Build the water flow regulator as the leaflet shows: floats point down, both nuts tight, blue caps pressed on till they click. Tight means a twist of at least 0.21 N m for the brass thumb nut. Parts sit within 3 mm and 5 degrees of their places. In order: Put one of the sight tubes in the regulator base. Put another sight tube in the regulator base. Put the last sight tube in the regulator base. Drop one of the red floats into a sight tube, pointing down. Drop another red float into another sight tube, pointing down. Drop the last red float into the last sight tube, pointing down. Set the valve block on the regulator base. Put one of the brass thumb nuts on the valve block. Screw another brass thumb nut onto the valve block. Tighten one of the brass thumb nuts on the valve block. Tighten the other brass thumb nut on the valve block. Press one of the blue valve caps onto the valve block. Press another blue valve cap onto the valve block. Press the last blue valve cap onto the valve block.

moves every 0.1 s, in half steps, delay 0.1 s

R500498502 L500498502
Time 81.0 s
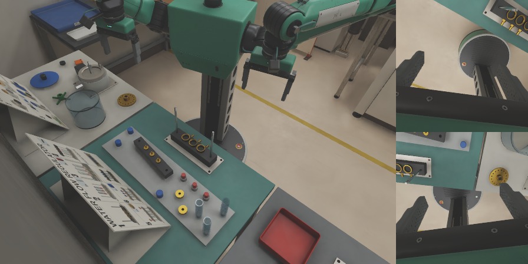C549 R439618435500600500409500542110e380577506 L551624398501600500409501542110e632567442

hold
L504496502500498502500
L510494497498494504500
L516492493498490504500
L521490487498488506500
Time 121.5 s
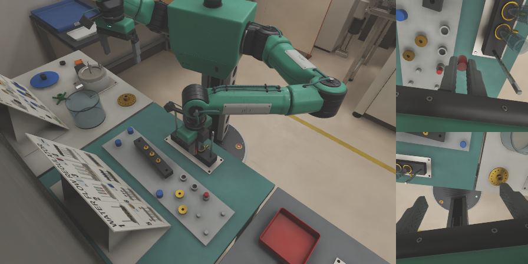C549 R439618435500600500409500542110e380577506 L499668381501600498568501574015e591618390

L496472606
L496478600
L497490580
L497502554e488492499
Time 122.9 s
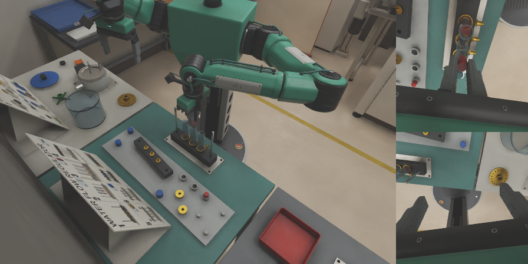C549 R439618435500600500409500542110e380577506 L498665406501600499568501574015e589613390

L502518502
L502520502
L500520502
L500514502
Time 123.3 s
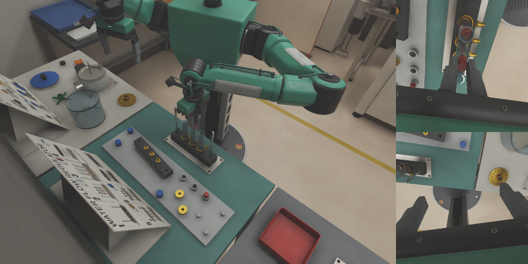C549 R439618435500600500409500542110e380577506 L498668406501600499568501574015e589615390

hold
hold
hold
L502500502500500500527
hold
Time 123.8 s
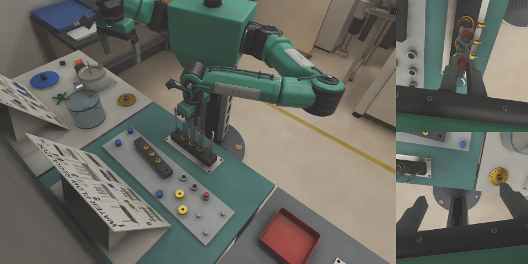C549 R439618435500600500409500542110e380577506 L498670406501600499568501574015e589616390

hold
L500498502
hold
hold
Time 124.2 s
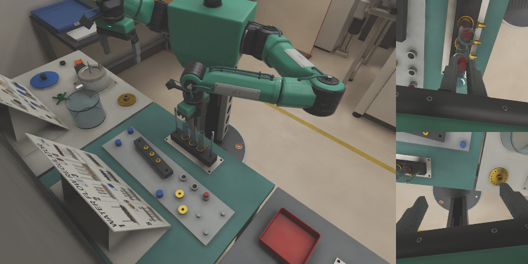C549 R439618435500600500409500542110e380577506 L498671406501600499568500574020e589616390

hold
hold
hold
hold
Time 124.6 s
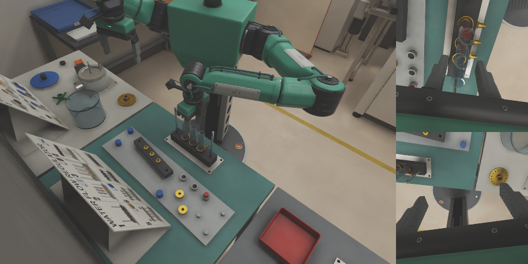C549 R439618435500600500409500542110e380577506 L498671406501600499568500574042e589616390

hold
hold
hold
L502482498500498500500
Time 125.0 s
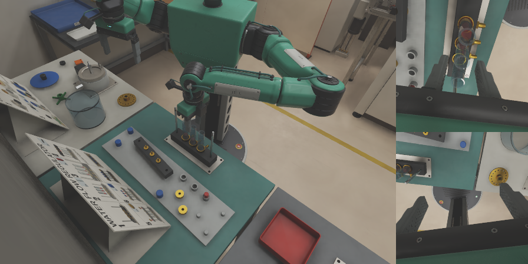C549 R439618435500600500409500542110e380577506 L498671406501600499568500574042e589616390

L504468492500492500500
L508468469500472500500
L513478445500452500500
L518498427500436500500e522500505
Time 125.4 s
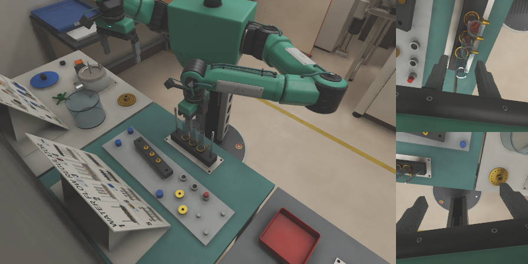C549 R439618435500600500409500542110e380577506 L499666402501600499557500582042e590614390

L521518417500428500500e522504505
L521532415500426500500
L521536415498426500500
L521540417498428500500
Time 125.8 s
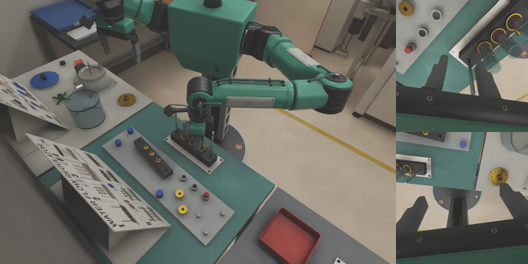C549 R439618435500600500409500542110e380577506 L503670384501600500509500600042e595615391

L519542419498430500500
L519546419498430500500e496518496
L519548421498430500500e496520496
L518554425498434500500e490522495
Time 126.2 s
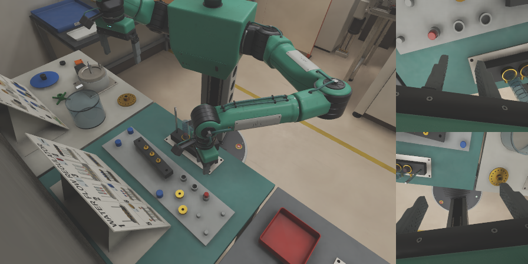C549 R439618435500600500409500542110e380577506 L506679366501600499458501591042e596620391

L516560433498442500500
L511552453498460502500
L507540476500478502500
L502520492
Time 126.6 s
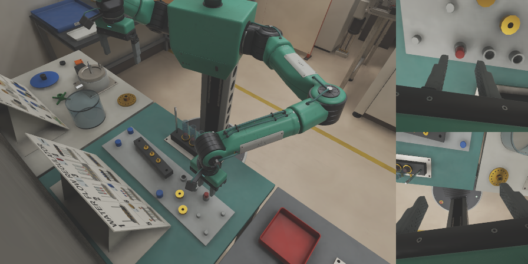C549 R439618434500600500409500542110e380577506 L509691353501600499428501569042e595625390

L498506500498498500500
hold
hold
hold
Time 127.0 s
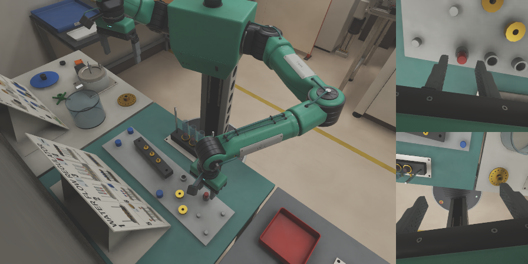C549 R439618435500600500409500542110e380577506 L509693353501600499426501568042e595626390

hold
L502508504
L502518504
L502524502
L500522502
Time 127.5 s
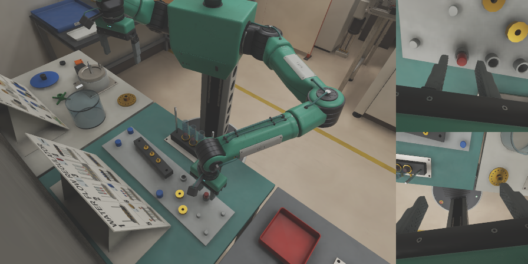C549 R439618435500600500409500542110e380577506 L509696353501600499426501568042e595627390

L500514502
hold
hold
L500498502500500500460
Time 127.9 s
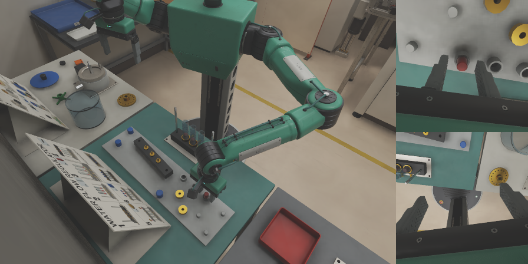C549 R439618435500600500409500542110e380577506 L509698353501600499427501568042e594629390

L500498502500500500460
L500498502500500500469
hold
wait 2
L500478502
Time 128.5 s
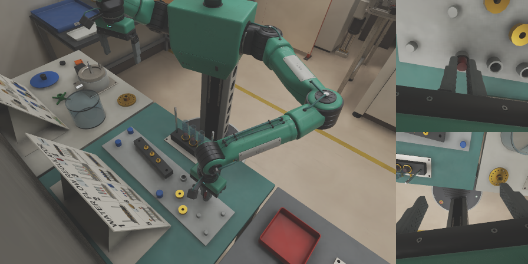C549 R439618435500600500409500542110e380577506 L509698353501600499426501568015e594629390

L500456506500498500500e498480500
L499428520500484500500e500462502
L496412536500466500500
L495408554500450500500
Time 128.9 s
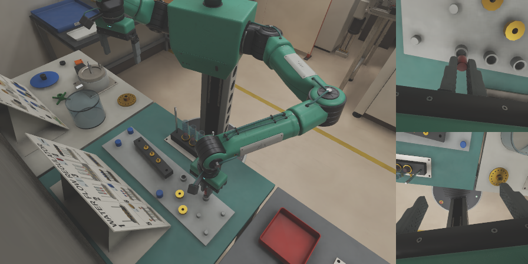C549 R439618434500600500409500542110e380577506 L509690354501600499423501564015e595624390

L494416568500438500500
L495428576502428500500
L493434581502424500500e504462508
L491438583502422500500e500458508
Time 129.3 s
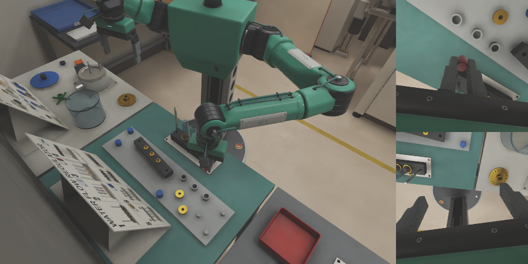C549 R439618435500600500409500542110e380577506 L508673367501600498403501526015e598617392

L491442585502420500500
L491448587500418500500
L491456589500418500500
L493478583502422500500e492470506
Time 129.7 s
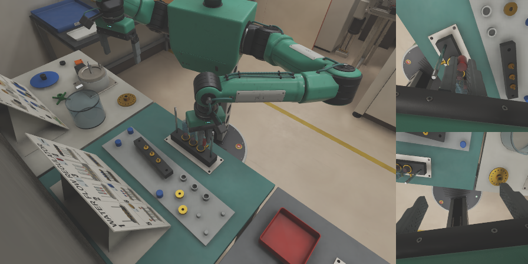C549 R439618435500600500409500542110e380577506 L507661384501600498405500469015e599608394

L494500572502432500500
L497522548500454500500
L497532524500478502500
L500524508502492500500
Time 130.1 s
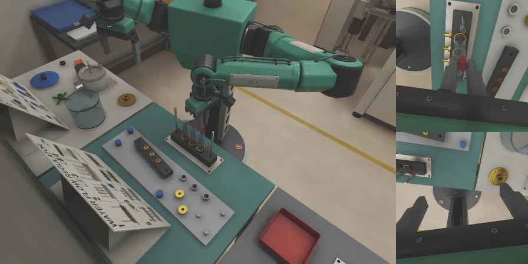C549 R439618435500600500409500542110e380577506 L505660399501600498430500429015e598604395

hold
hold
L500498504
hold
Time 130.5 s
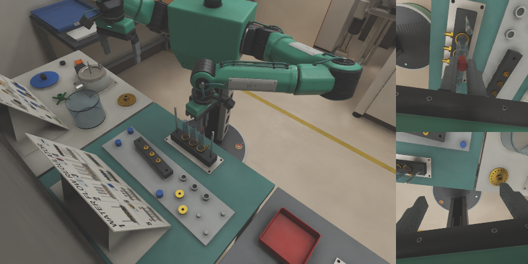C549 R439618435500600500409500542110e380577506 L505664399502600499432500426015e598605394

L500504502
L500510502
L502512502
L502512502
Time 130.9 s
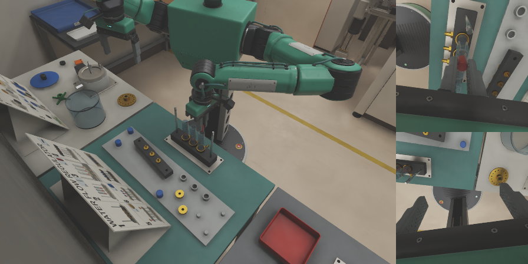C549 R439618435500600500409500542110e380577506 L505665400501600499432500426015e598606394

L500516502
L500520502
L500518502498500502500
L500514502
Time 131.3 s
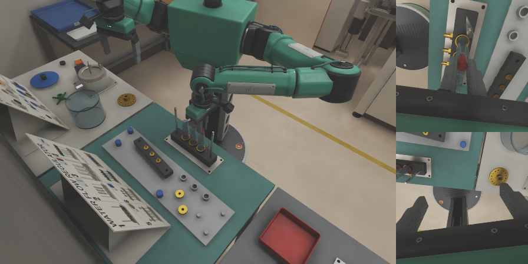C549 R439618435500600500409500542110e380577506 L505668400502600499432500426015e597608394

L502506502
hold
hold
hold
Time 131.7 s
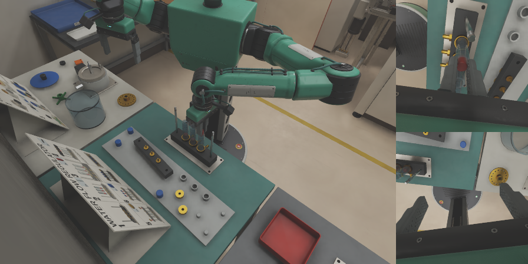C549 R439618435500600500409500542110e380577506 L505670400501600498432499426015e598609394

L500500502500500500527
hold
hold
hold
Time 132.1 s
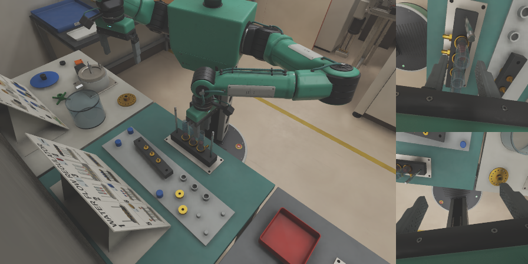C549 R439618435500600500409500542110e380577506 L505671400501600498432499426042e598609394

hold
hold
hold
hold
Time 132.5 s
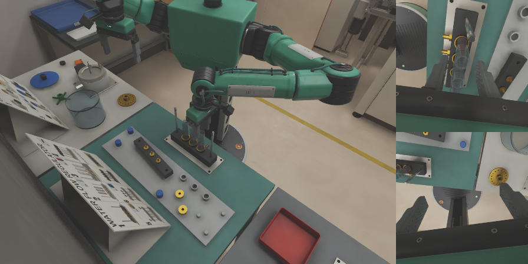C549 R439618435500600500409500542110e380577506 L505671400501600498432499426042e598609394

hold
L496486502
L488474501
L462476496500502500500
L431486492500506500510e429486486
